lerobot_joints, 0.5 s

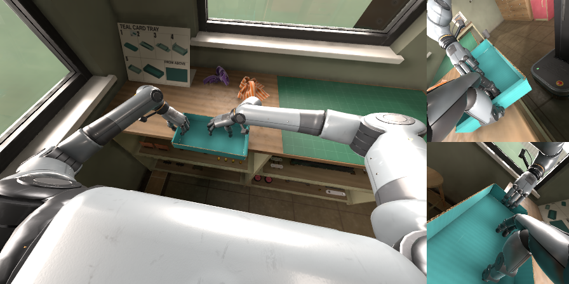R joints 66 39 -87 94 90 -34 -28, 513 45 818, 1 1 -100, 3 100 1, 83, tips 17 -3 123, 28 95 125, 6 97 124, -17 97 121. L joints 16 55 -26 103 85 -76 -64, 483 253 828, 0 8 -100, 2 100 8, 11, tips 17 -36 122, 25 -63 124, 6 -64 124, -14 -63 121. Torso joints 684. Base. Head 10 60. Camera 114 12 1422, 49 9 -87, 17 -98 0
{"right_j1.pos": 66.0, "right_j2.pos": 39.0, "right_j3.pos": -86.7, "right_j4.pos": 94.3, "right_j5.pos": 90.4, "right_j6.pos": -34.2, "right_j7.pos": -28.2, "right_grip.pos": 86, "right_thumb_x.pos": 16.6, "right_thumb_y.pos": -3.4, "right_thumb_z.pos": 123.3, "right_index_x.pos": 28.0, "right_index_y.pos": 95.5, "right_index_z.pos": 125.0, "right_middle_x.pos": 5.6, "right_middle_y.pos": 96.7, "right_middle_z.pos": 123.7, "right_ring_x.pos": -17.1, "right_ring_y.pos": 96.7, "right_ring_z.pos": 121.0, "left_j1.pos": 16.4, "left_j2.pos": 54.8, "left_j3.pos": -25.7, "left_j4.pos": 103.3, "left_j5.pos": 85.3, "left_j6.pos": -76.2, "left_j7.pos": -64.3, "left_grip.pos": 11, "left_thumb_x.pos": 17.0, "left_thumb_y.pos": -35.9, "left_thumb_z.pos": 122.1, "left_index_x.pos": 25.0, "left_index_y.pos": -63.0, "left_index_z.pos": 123.9, "left_middle_x.pos": 5.6, "left_middle_y.pos": -63.7, "left_middle_z.pos": 123.9, "left_ring_x.pos": -14.0, "left_ring_y.pos": -62.8, "left_ring_z.pos": 120.7, "t1.pos": 683.8, "forward.pos": 0.0, "left.pos": 0.0, "turn_left.pos": 0.0, "pan.pos": 10.0, "tilt.pos": 60.1}

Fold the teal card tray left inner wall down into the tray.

{"right_j1.pos": 65.6, "right_j2.pos": 38.4, "right_j3.pos": -87.1, "right_j4.pos": 93.2, "right_j5.pos": 90.6, "right_j6.pos": -34.5, "right_j7.pos": -28.6, "right_grip.pos": 85, "right_thumb_x.pos": 16.7, "right_thumb_y.pos": -2.3, "right_thumb_z.pos": 123.5, "right_index_x.pos": 27.9, "right_index_y.pos": 95.5, "right_index_z.pos": 125.0, "right_middle_x.pos": 5.6, "right_middle_y.pos": 96.2, "right_middle_z.pos": 124.7, "right_ring_x.pos": -17.0, "right_ring_y.pos": 96.9, "right_ring_z.pos": 121.0, "left_j1.pos": 16.4, "left_j2.pos": 54.9, "left_j3.pos": -25.4, "left_j4.pos": 103.3, "left_j5.pos": 85.7, "left_j6.pos": -76.3, "left_j7.pos": -64.5, "left_grip.pos": 0, "left_thumb_x.pos": 20.1, "left_thumb_y.pos": -58.2, "left_thumb_z.pos": 113.7, "left_index_x.pos": 23.8, "left_index_y.pos": -46.2, "left_index_z.pos": 118.9, "left_middle_x.pos": 5.6, "left_middle_y.pos": -55.2, "left_middle_z.pos": 121.0, "left_ring_x.pos": -14.2, "left_ring_y.pos": -58.9, "left_ring_z.pos": 119.4, "t1.pos": 683.6, "forward.pos": 0.0, "left.pos": 0.0, "turn_left.pos": 0.0, "pan.pos": 9.9, "tilt.pos": 60.0}
